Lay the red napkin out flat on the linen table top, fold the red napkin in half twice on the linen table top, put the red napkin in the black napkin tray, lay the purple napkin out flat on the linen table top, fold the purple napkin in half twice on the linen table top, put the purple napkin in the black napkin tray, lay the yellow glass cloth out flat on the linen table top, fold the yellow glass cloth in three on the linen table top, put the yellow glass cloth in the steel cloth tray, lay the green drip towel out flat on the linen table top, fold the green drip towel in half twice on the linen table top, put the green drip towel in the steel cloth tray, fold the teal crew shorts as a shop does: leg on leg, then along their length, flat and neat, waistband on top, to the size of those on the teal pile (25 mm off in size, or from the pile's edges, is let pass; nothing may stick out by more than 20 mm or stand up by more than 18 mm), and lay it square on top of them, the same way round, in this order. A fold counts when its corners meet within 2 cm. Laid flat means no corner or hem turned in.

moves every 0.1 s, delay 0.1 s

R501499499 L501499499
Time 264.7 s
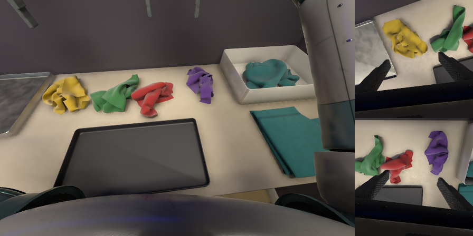C556 R495537371500600500600500497128e563507335 L376541360500600500600500498128e364485276

R501497499 L501497499
R501492499e498494501 L501492499e501494503
R501485498e499486501 L501484498e501486503
R501476498e499478501 L501476498e501478503
R502470498e497473500 L501469498e502473503
R502465499e496470499 L501464499e503471504
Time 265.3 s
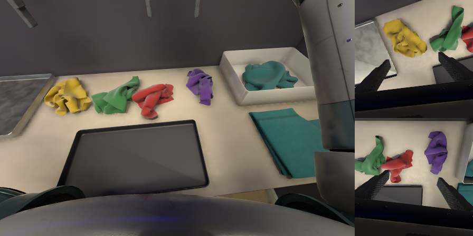C556 R495537371500600500600500497128e563507334 L376540360500600500600500498128e364485276

R501467499e496470499 L502466499e503471504
R501469499e497472500 L502469499e502472504
R501472499e498474501 L501472499e501473503
R501471499e498473501 L501471499e501472503
R501470498e498472501 L501470499e501472503
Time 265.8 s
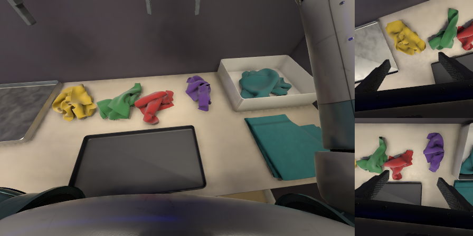C556 R495536371500600500600500497128e562506334 L376539360500600500600500498128e364484276

R501470498e498472500 L501469498e501471503
R501470498e498472500 L501469498e501472503
R501471499e498473500 L501470498e501472503
R501473499e498474501 L501472499e501473503
R501477499e500477502 L502477499e500475503
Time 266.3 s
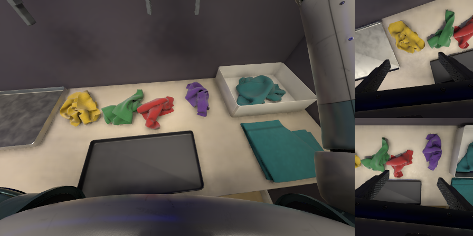C556 R495536371500600500600500497128e562506334 L376539360500600500600500498128e364484276

R502484499e500484502 L502484499e499481503
hold
hold
R501498498
hold
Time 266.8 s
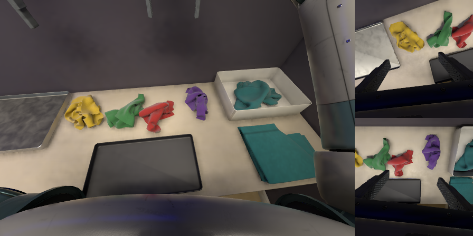C556 R495538371500600500600500497128e563507335 L376541360500600500600500498128e364485276

hold
hold
hold
B500507505
B500521515
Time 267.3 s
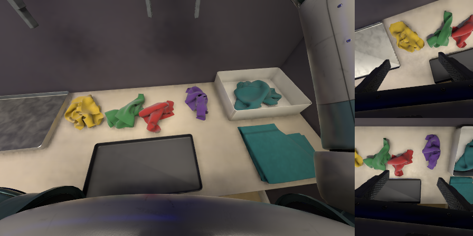C556 R495537371500600500600500497128e562507334 L376540360500600500600500498128e363485276

B499535525
L491502498 B499544531
B499548534
B499544532
B499533524
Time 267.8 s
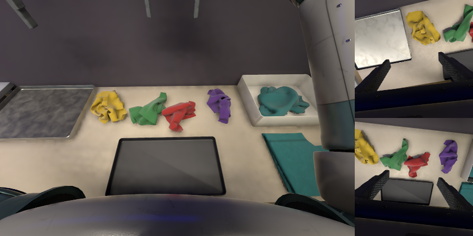C556 R495538371501600500600499497128e568507333 L376541360500600500600500498128e368485277

B499518514
hold
hold
hold
hold
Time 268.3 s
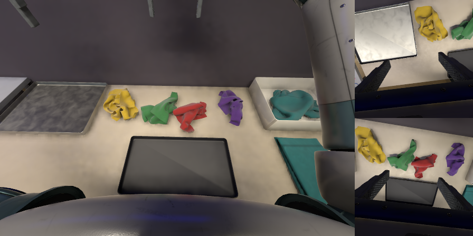C556 R496537371500600500600500497128e563507335 L377540360500600500600500497128e363484276

hold
hold
hold
hold
hold
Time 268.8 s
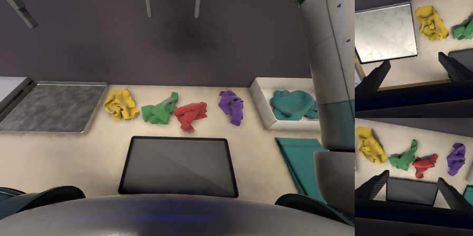C556 R496537371500600500600500497128e563507334 L376541360500600500600500498128e364485276

hold
hold
hold
hold
R507507497500496500496e509502500
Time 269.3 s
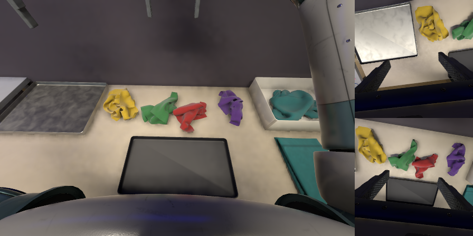C556 R495537371500600500600500497128e563507334 L376541360500600500600500498128e364485276

R514517495500492500487e520502500
R522531492500487500500e535501497
R527541489500482500491e544499494
R531548488500480500500e547499492
R532551487499478501492e546509494
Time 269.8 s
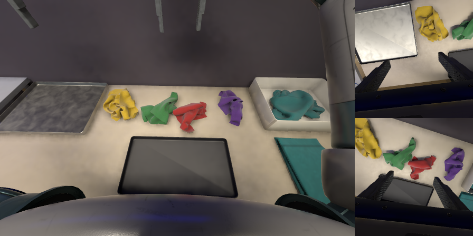C556 R502548369501600501599499513106e573507334 L376541360500600500600500498128e364485276

R533553487499478501500
R532553488499478501491
R532553488500478500500
R532553488500478500491
R532552487500478500500e535535499
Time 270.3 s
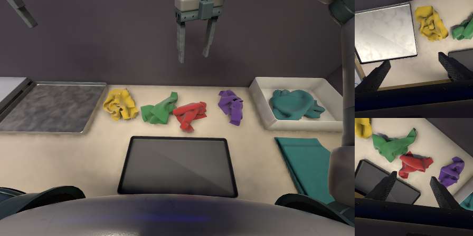C556 R516572364500600500589500546080e594518332 L376540360500600500600500498128e364485276

R532552488500478500492
R532552488500478500500
R533553487500478500491
R533553487499478500500
R533553487499478500491e531533489
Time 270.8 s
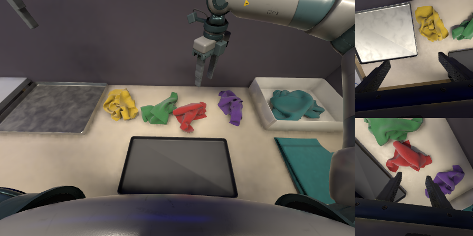C556 R528593360500600501572500569063e606530331 L376541360500600500600500498128e363485276

R533553488500478500500
R532551488500478500496
R528544489500481500500
R522534491500486500500
R513521495500491500500
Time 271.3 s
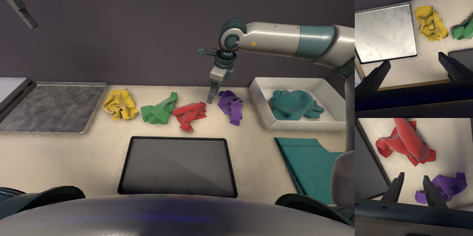C556 R540614356500600500548500588050e619543326 L376541360500600500600500498128e363485276

R507510497
hold
hold
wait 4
R501498498
hold
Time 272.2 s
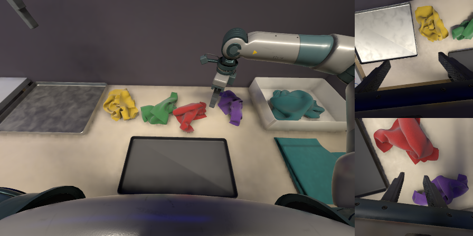C556 R542618355500600500543500590050e622547324 L376541360500600500600500498128e363485276

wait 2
R501499499
hold
L499498497
L496498496501499499500
L493497494
L490497492502498498500
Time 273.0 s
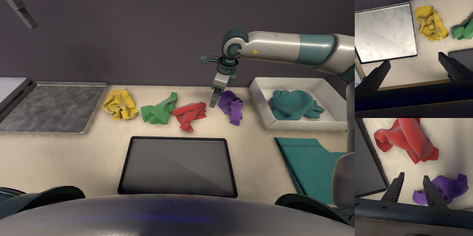C556 R542617355500600500543500590050e622547324 L375541360500600500600500498128e363485276

L488497490502498498500
L486497488503498498500
L484498486503498497500e489507483
L482498484504497497500
L480499483504497496500
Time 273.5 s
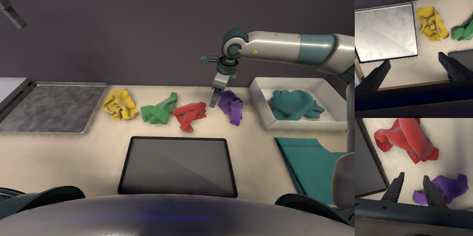C556 R543617355500600500543500590050e622547324 L370540356503600503600497500128e358488270

L479500482504497495500
L479502481504497495500e482516477
L479504480505497494500
L480506480505497494500e481521474
L481509480505498493500
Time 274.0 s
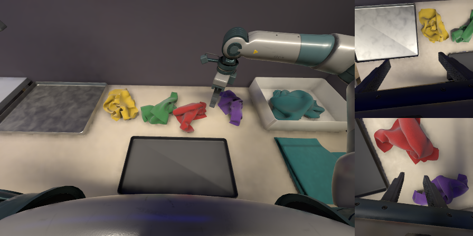C556 R543617355500600500543500590050e622547324 L361541349510599510599489504128e351494259

L483512482505499492500e481529477
L486514483506499491500
L489516485506500491500e481536479
L493518487506500491500
L497520490506501490500e483541486
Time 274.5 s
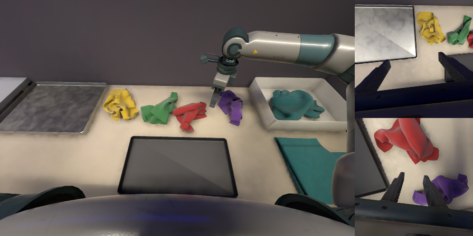C556 R543617355500600500543500590050e622547324 L354546342522596519597477505128e342508249

L502522493506502490500
L506523497507504489500e486547494
L512523501507505490500
L517523505507506490500
L523523509507508490500e493549510
